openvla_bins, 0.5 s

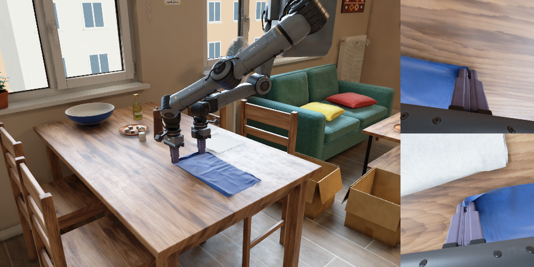R 7 85 1577, 4 94 33, 62 23 -75, 2. L -115 121 1489, 4 94 33, -62 -24 75, 3. Base. Camera 658, -2 -93 -36

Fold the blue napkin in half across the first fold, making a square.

130 124 123 129 127 130 0 125 122 124 132 127 132 1 128 128 128
